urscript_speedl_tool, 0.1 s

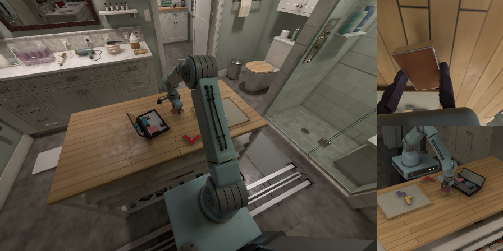R -96 574 639, 0 100 0, -60 0 80, 52. Camera 634, 0 77 64, 100 0 0

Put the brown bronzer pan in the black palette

speedl(in_tool([0.228, 0.038, -0.020, 0.03, 0.03, 0.04]), a=5)
rq_move(104)
